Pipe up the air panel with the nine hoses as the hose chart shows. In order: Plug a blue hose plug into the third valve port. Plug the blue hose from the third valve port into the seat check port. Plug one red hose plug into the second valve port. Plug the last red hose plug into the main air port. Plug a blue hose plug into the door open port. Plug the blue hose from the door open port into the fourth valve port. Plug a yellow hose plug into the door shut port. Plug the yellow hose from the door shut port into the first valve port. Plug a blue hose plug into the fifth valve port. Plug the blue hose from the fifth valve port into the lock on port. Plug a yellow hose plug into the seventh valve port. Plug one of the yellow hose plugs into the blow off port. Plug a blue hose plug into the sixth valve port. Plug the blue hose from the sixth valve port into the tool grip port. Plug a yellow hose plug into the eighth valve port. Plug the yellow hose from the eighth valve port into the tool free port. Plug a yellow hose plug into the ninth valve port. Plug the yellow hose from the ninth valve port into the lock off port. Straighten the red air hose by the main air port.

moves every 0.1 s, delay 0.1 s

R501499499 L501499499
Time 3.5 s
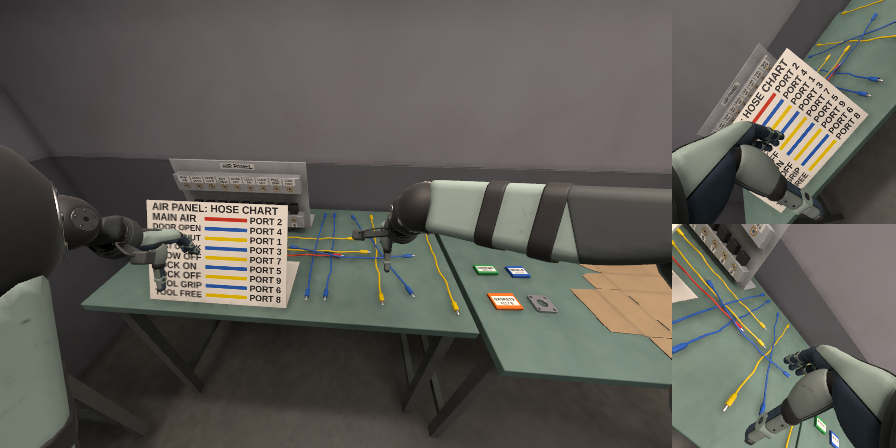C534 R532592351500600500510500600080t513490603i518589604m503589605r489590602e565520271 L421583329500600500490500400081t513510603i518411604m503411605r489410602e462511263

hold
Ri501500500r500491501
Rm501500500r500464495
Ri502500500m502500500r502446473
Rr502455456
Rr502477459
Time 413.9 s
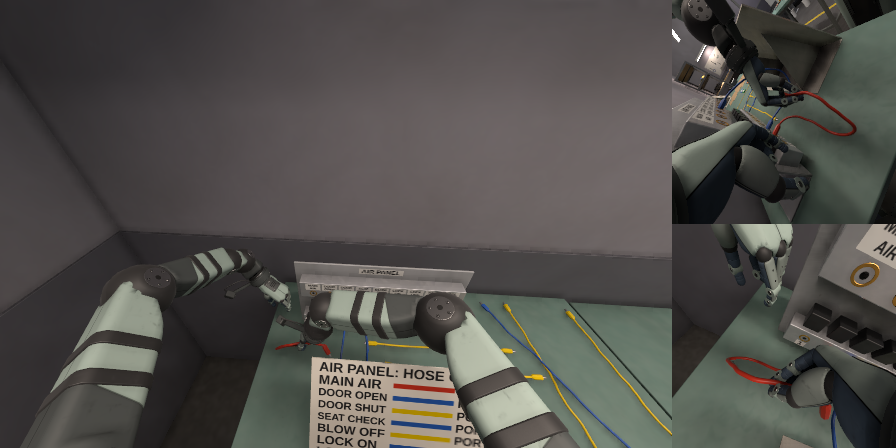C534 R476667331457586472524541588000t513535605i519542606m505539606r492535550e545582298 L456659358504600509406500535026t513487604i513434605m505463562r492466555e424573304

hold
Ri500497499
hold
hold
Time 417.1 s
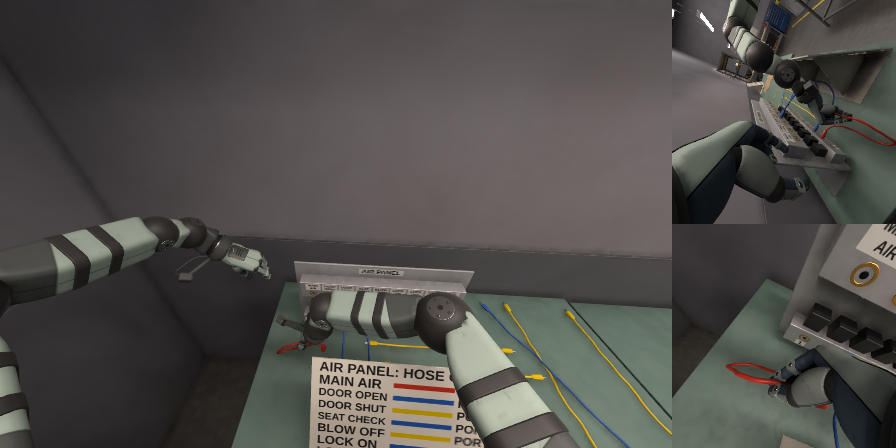C534 R477667331457586472524541588000t513535605i520542606m505539606r492535550e545582299 L449615351514596526402511514026t513487604i513434606m505463562r492466555e399549280

L501485495502497498500
L500489496501498498500
hold
L501497498
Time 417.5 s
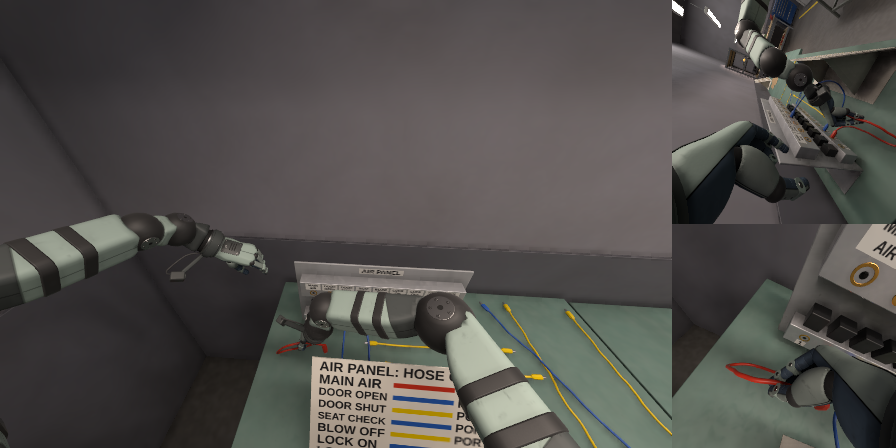C534 R477667331457586472524541588000t513535605i520542606m505539606r492535550e545582299 L449608350516594529401513509026t513487604i513434606m505463562r492466555e396547275

hold
hold
hold
hold
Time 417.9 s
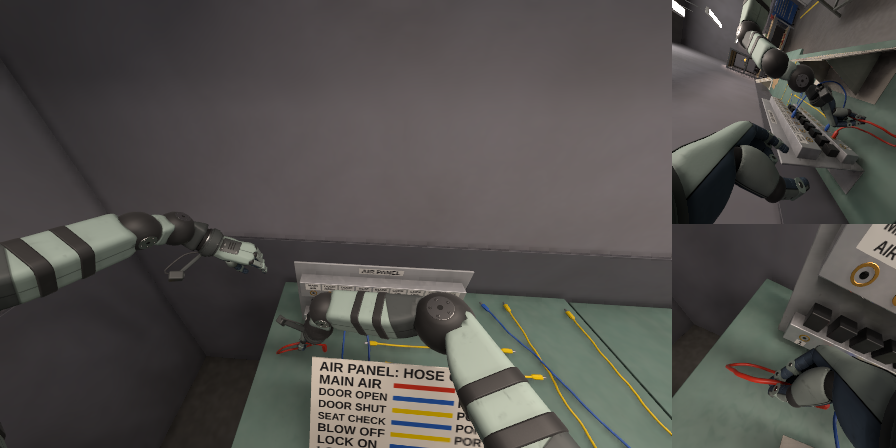C534 R477667331457586472524541588000t513535605i520542606m505539606r492535550e545582298 L449608350516594529401514509026t513487604i513434606m505463562r492466555e396547274

hold
hold
hold
hold
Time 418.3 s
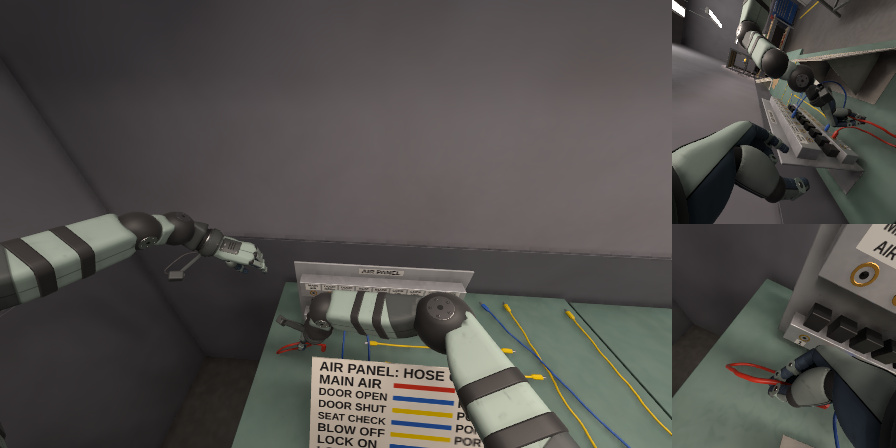C534 R477667331457586472524541588000t513535605i520542606m505539606r492535550e545582299 L449608350516594529401514509026t513487604i513434606m505463562r492466555e396547274

hold
hold
hold
hold
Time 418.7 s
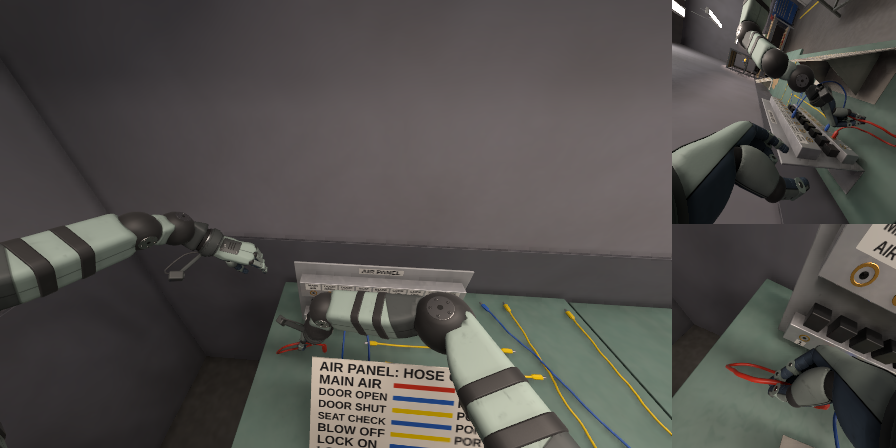C534 R477667331457586472524541588000t513535605i520542606m505539606r492535550e545582299 L449608350516594529401514509026t513487604i513434606m505463562r492466555e396547274

hold
hold
hold
hold
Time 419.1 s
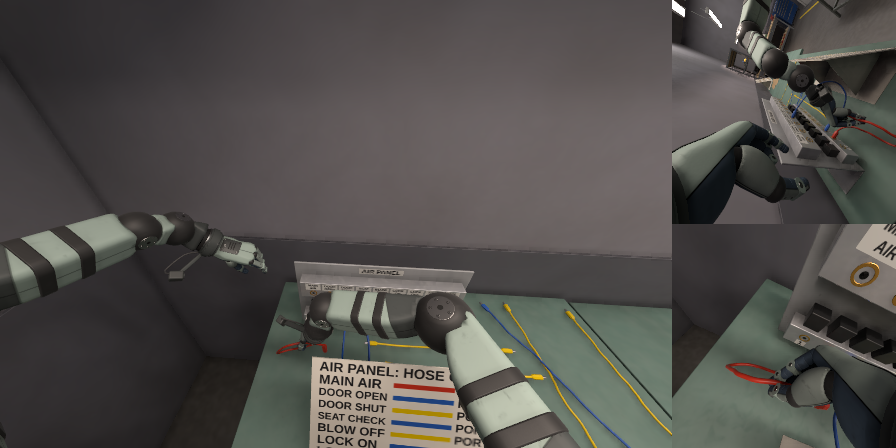C534 R477667331457586472524541588000t513535605i520542606m505539606r492535550e545582299 L449608350516594529401514509026t513487604i513434606m505463562r492466555e396547274

hold
hold
hold
hold
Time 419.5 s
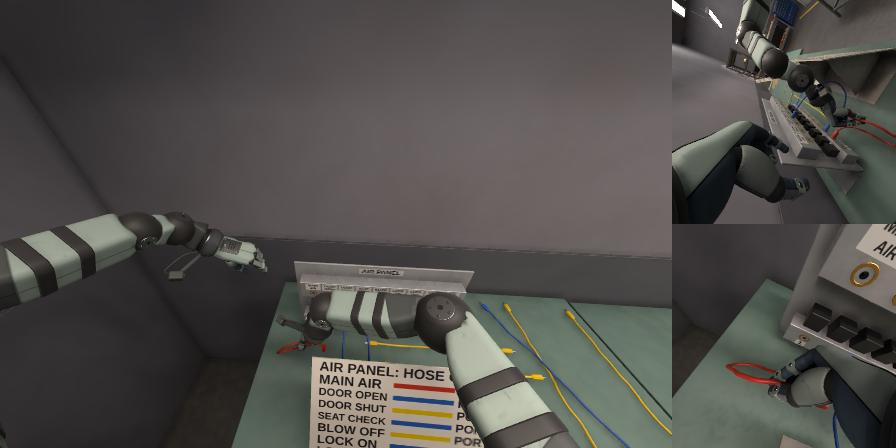C534 R477667331457586472524541588000t513535605i520542606m505539606r492535550e545582299 L449608350516594529401514509026t513487604i513434606m505463562r492466555e396547274

hold
hold
hold
hold
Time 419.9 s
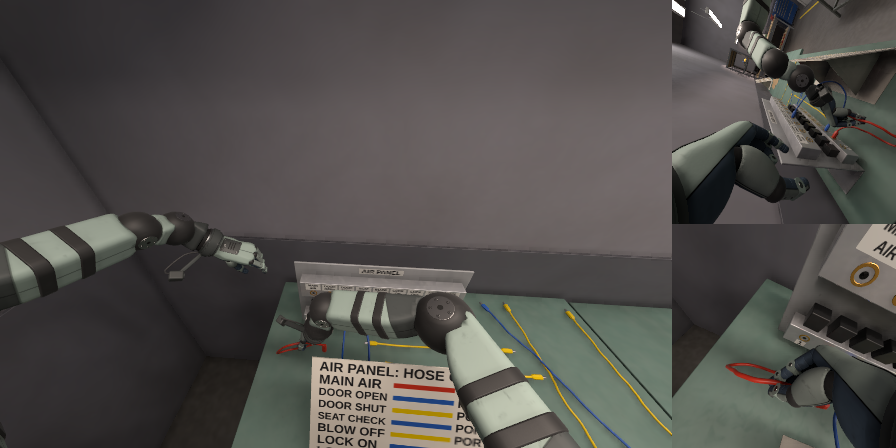C534 R477667331457586472524541588000t513535605i520542606m505539606r492535550e545582299 L449608350516594529401514509026t513487604i513434606m505463562r492466555e396547274

hold
hold
hold
hold
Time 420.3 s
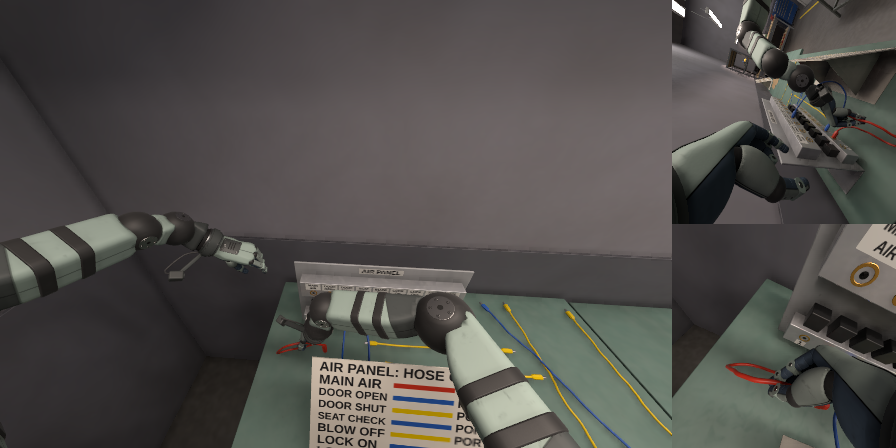C534 R477667331457586472524541588000t513535605i520542606m505539606r492535550e545582299 L449608350516594529401514509026t513487604i513434606m505463562r492466555e396547274

hold
hold
hold
hold
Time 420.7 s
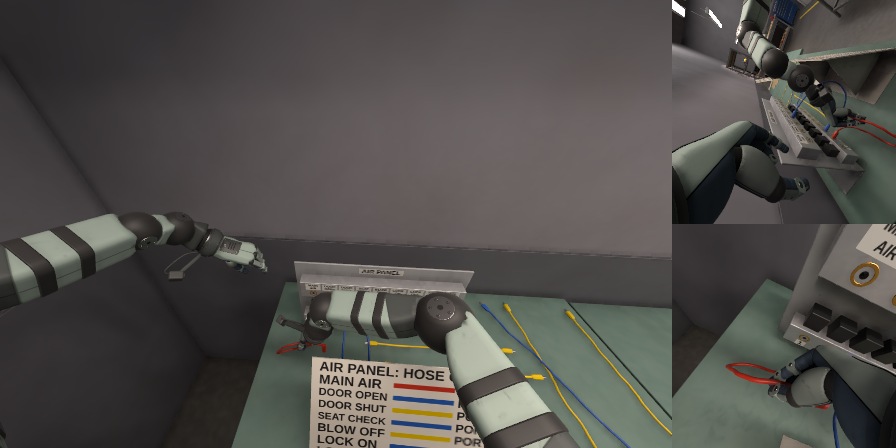C534 R477667331457586472524541588000t513535605i520542606m505539606r492535550e545582299 L449608350516594529401514509026t513487604i513434606m505463562r492466555e396547274

hold
hold
hold
hold
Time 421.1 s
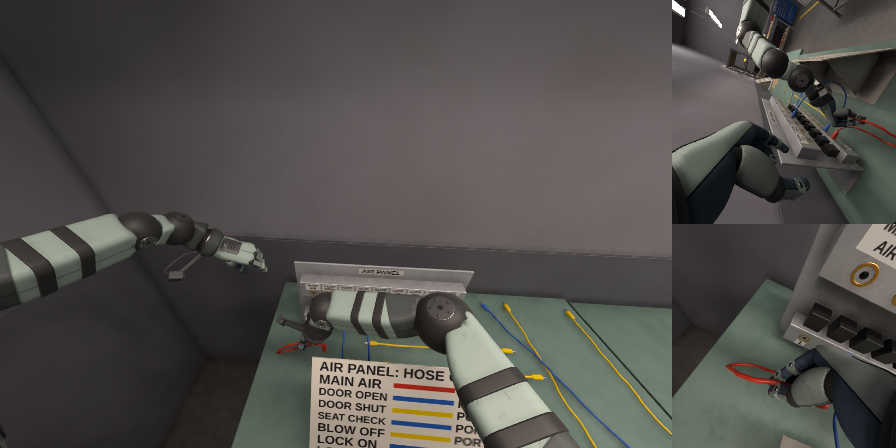C534 R477667331457586472524541588000t513535605i520542606m505539606r492535550e545582299 L449608350516594529401514509026t513487604i513434606m505463562r492466555e396547274

hold
hold
hold
hold
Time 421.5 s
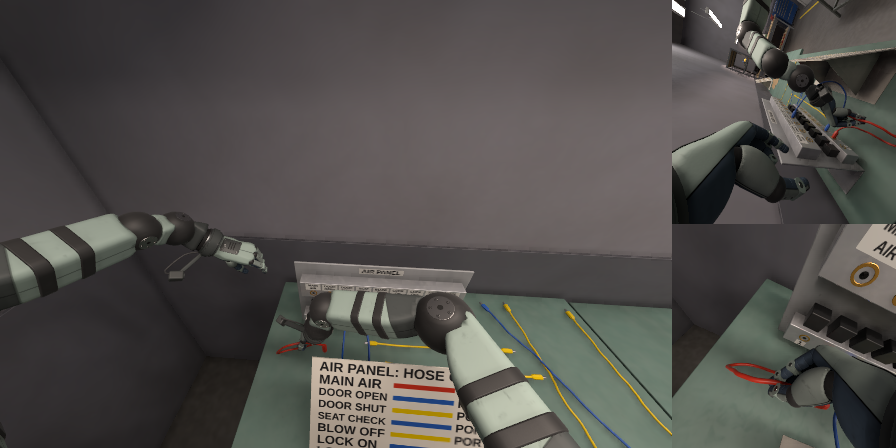C534 R477667331457586472524541588000t513535605i520542606m505539606r492535550e545582299 L449608350516594529401514509026t513487604i513434606m505463562r492466555e396547274

hold
hold
hold
hold
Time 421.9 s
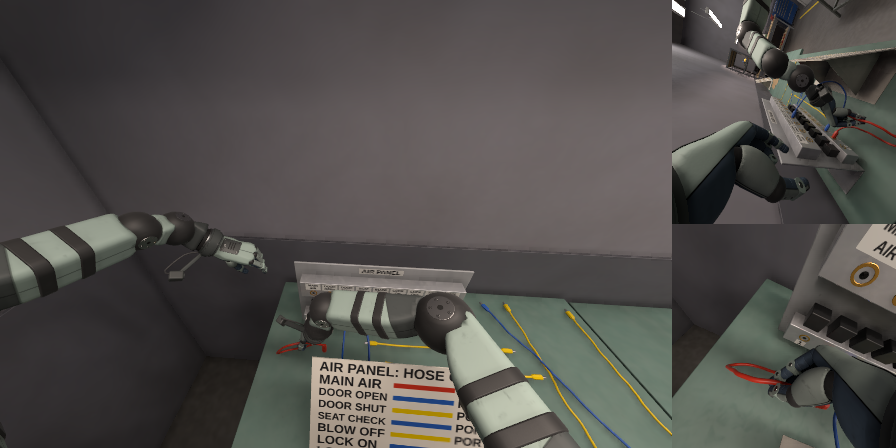C534 R477667331457586472524541588000t513535605i520542606m505539606r492535550e545582299 L449608350516594529401514509026t513487604i513434606m505463562r492466555e396547274

hold
hold
hold
hold
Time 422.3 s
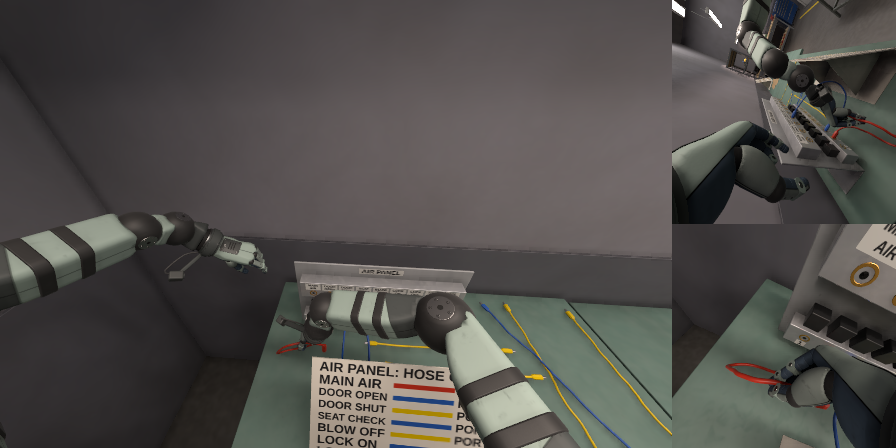C534 R477667331457586472524541588000t513535605i520542606m505539606r492535550e545582299 L449608350516594529401514509026t513487604i513434606m505463562r492466555e396547274

hold
hold
hold
hold
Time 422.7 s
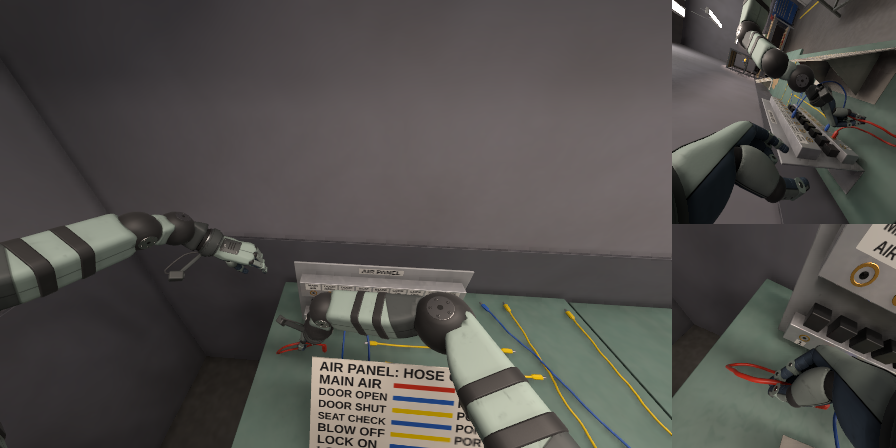C534 R477667331457586472524541588000t513535605i520542606m505539606r492535550e545582299 L449608350516594529401514509026t513487604i513434606m505463562r492466555e396547274

hold
R500497499501499500500
R500495500501497500500
R499492500501494499500
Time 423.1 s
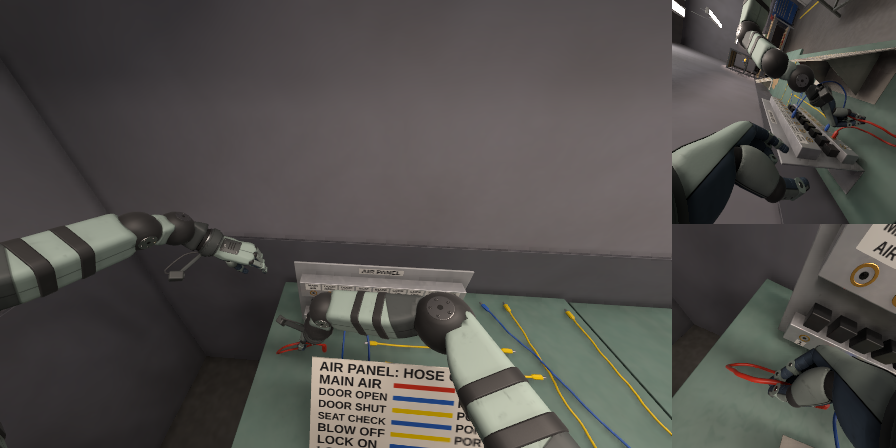C534 R476666331458586472523540589000t513535605i520542606m505539606r492535550e545581299 L449608350516594529401514509026t513487604i513434606m505463562r492466555e396547274

R499490500502492498500
R498488500503490497500e496494500
R497487501504488497500
R497486502503488497500
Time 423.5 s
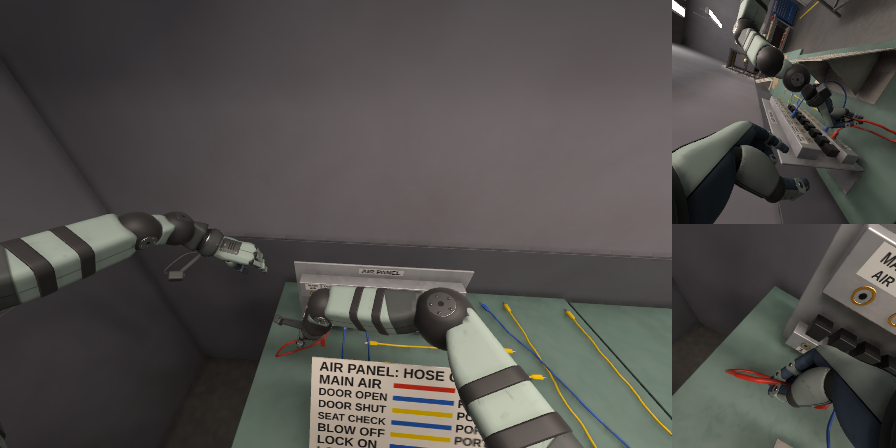C534 R476663332463588470515537592000t513535605i520542606m505539606r492535550e545579298 L449607350516594529401514509026t513487604i513434606m505463562r492466555e396547274

R497485502503488498500
R498486501503488498500
R498486500504487497500
R498487500504487497500
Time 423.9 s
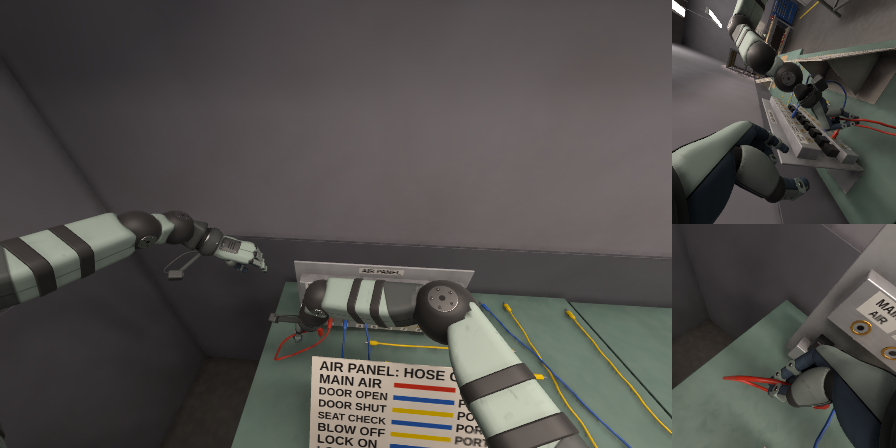C534 R474657333472591469500532595000t513535605i520542606m505539606r492535550e544574298 L449607350516594529401514509026t513487604i513434606m505463562r492466555e396547274

R498488500503488497500
R499488500503488497500
R500488500504488497500
R500488500505488498500
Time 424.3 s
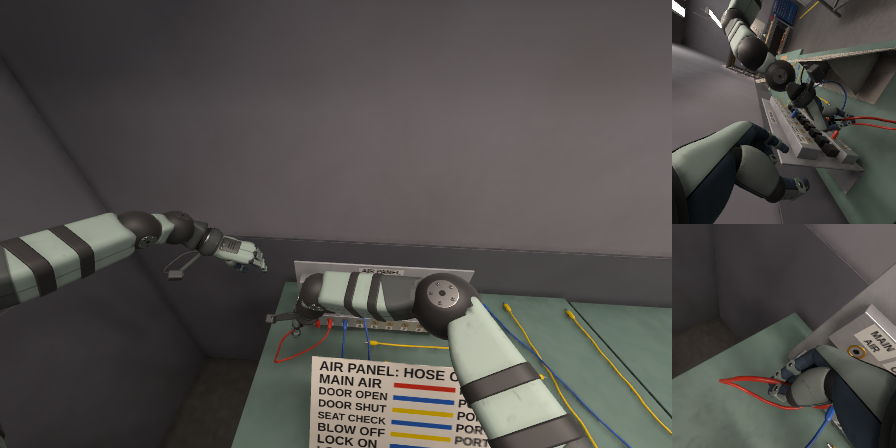C534 R474652334482593469483528595000t513535605i520542606m505539606r492535550e542569297 L449607350516594529401514509026t513487604i513434606m505463562r492466555e396547274

R500489499505488498500
R501489499506489497500
R501490499506489497500
R500489499507489498500
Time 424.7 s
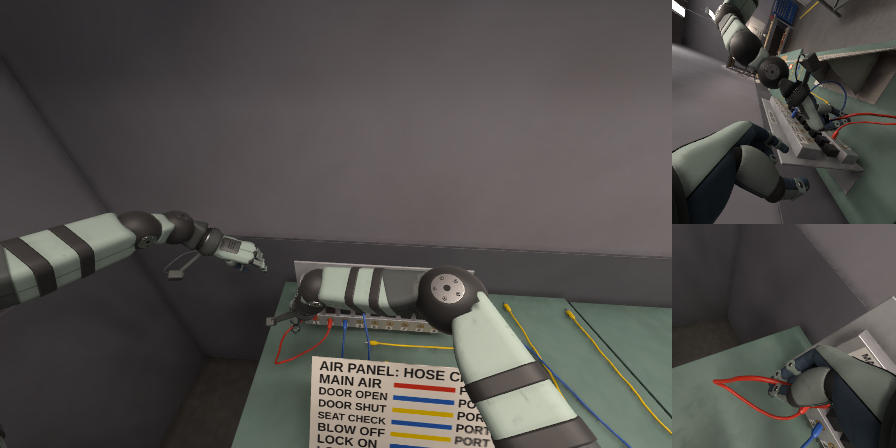C534 R474648334490596474468522592000t513535605i520542606m505539606r492535550e542565297 L449607350516594529401514509026t513487604i513434606m505463562r492466555e396547274

R501490499507489498500
R501490499506489498500
R502490498506489497500
R501490498507489497500
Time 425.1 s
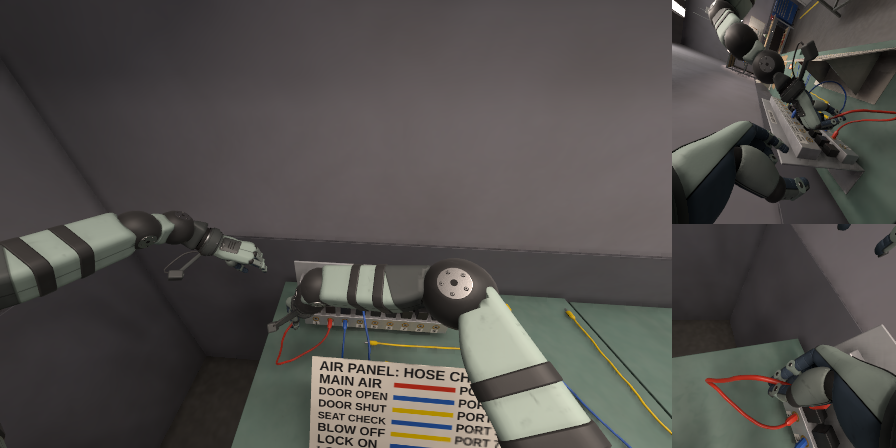C534 R474644334497598482454515588000t513535605i520542606m505539606r492535550e543560296 L449607350516594529401514509026t513487604i513434606m505463562r492466555e396547274

R501491499507488497500
R501491499506489498500e504496500
R501491498506489498500
R502492498506489498500
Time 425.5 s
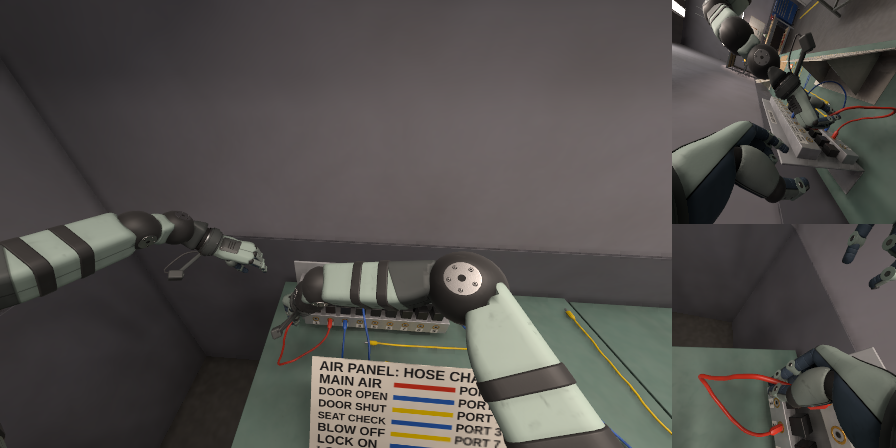C534 R474640335504600493439508579000t513535605i520542606m505539606r492535550e545556295 L449607350516594529401514509026t513487604i513434606m505463562r492466555e396547275

R502491499507489497500
R502491498507489497500
R501491497506488498500 L501499498
R501492498506488498500
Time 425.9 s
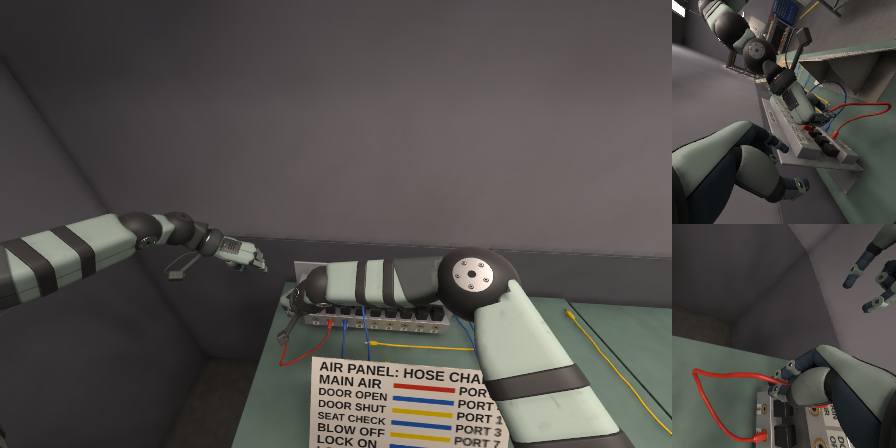C534 R474637335508600504427503568000t513535605i520542606m505539606r492535550e546553294 L449608350516594529401514509026t513487604i513434606m505463562r492466555e396547274

R502492498506489498500
R502492498507489497500
R502492498507489497500
R502492497508490498500
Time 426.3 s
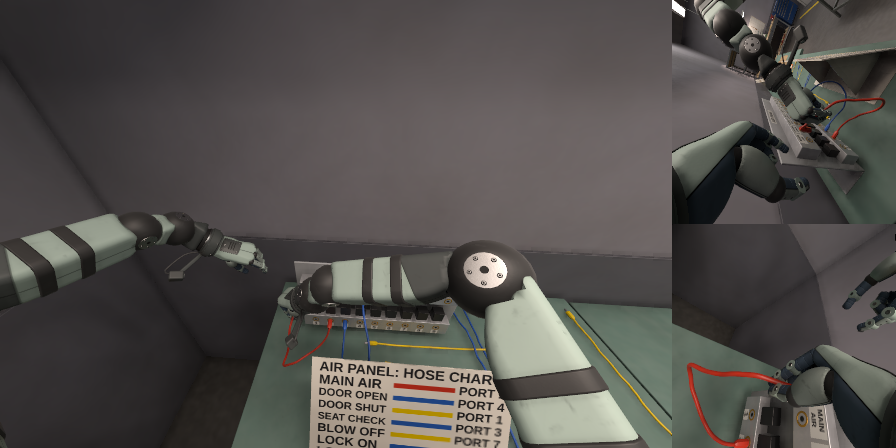C534 R475634335510598515417501555000t513535605i520542606m505539606r492535550e547549293 L449608350516594529401514509026t513487604i513434606m505463562r492466555e396547274

R502492497509491499500
R502492496510492498500
R502492496510492498500
R501492495510492498500
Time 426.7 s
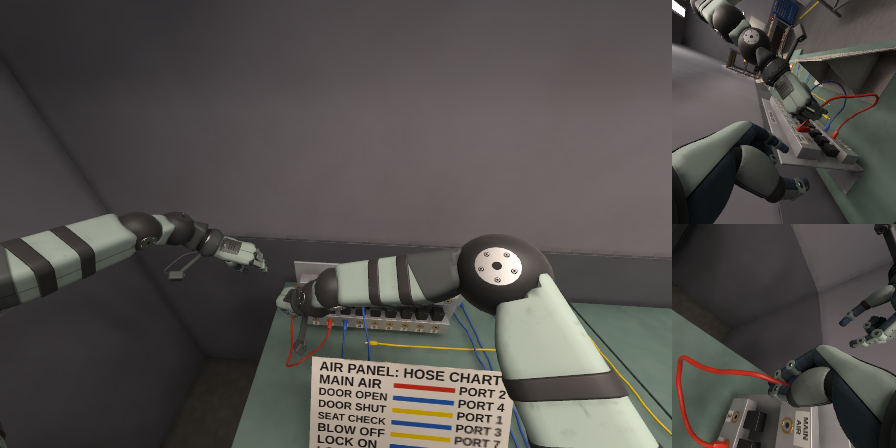C534 R475630335510595529410496544000t513535605i520542606m505539606r492535550e549546291 L449608350516594529401514509026t513487604i513434606m505463562r492466555e396547274

R502493494511493499500
R502493493511492499500e504496499
R502493493510492498500
R502493494510492498500
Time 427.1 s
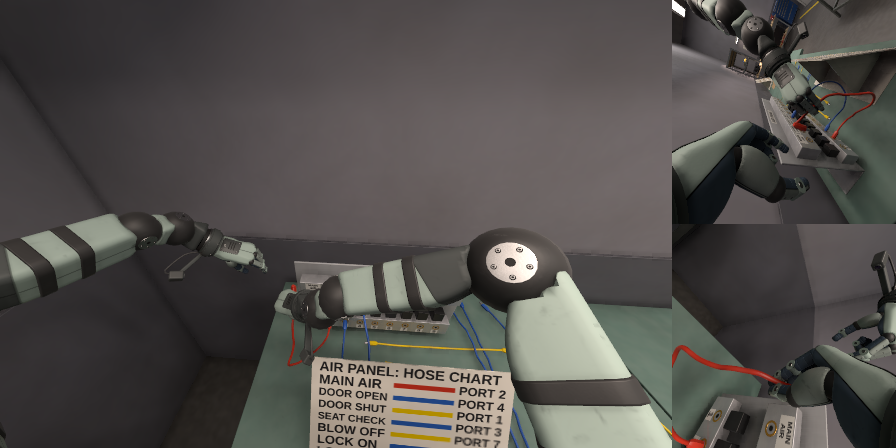C534 R475628333508590543406493533000t513535605i520542606m505539606r492535550e550543290 L449608350516594529401514509026t513487604i513434606m505463562r492466555e396547275

R502494493510492498500
R501493493510492499500
R501493493510493499500
R502494493509494499500
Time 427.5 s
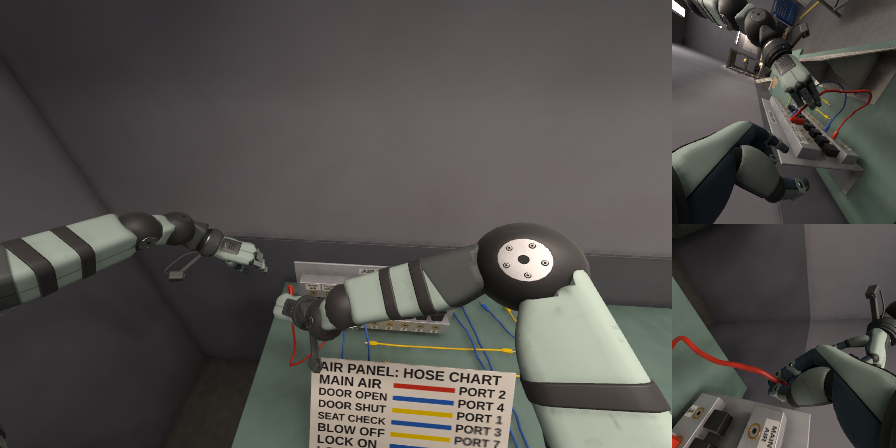C534 R475625331504581558402491519000t513535605i520542606m505539606r492535550e551540289 L449608350516594529401514509026t513487604i513434606m505463562r492466555e396547275

R502496494508494499500
R502497495506495499500
R501497496504497499500
hold
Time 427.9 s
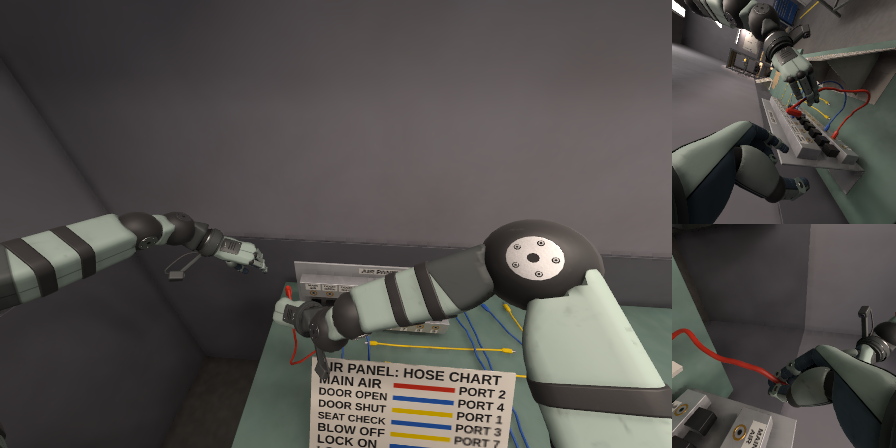C534 R476623330500575566401491511000t513535605i520542605m505539606r492535550e552539288 L449608350516594529401514509026t513487604i513434606m505463562r492466555e396547275

R500499498501499500500
hold
hold
hold
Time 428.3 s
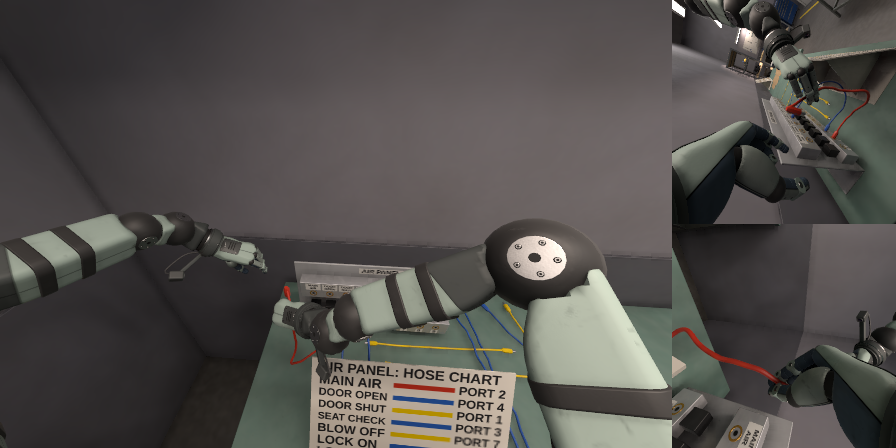C534 R475623330500574567401491510000t513535605i520542605m505539606r492535550e552539288 L449608350516594529401514509026t513487604i513434606m505463562r492466555e396547275

hold
hold
hold
hold
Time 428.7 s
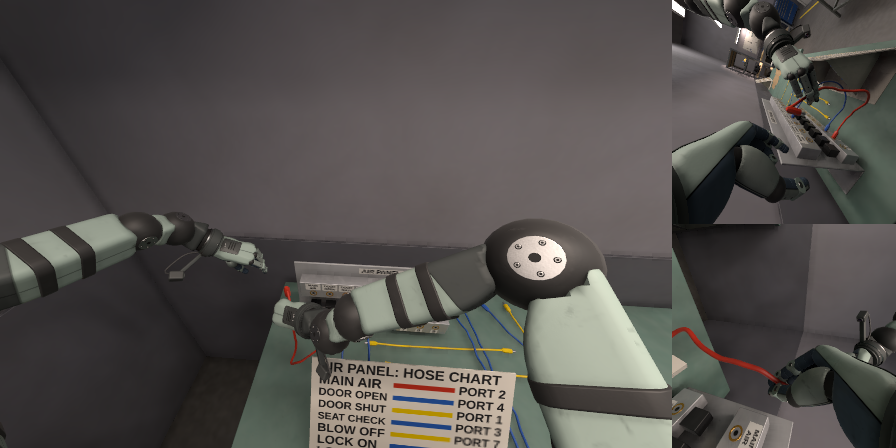C534 R475623330500574567401491510000t513535605i520542605m505539606r492535550e552539288 L449608350516594529401514509026t513487604i513434606m505463562r492466555e396547275

hold
hold
hold
hold
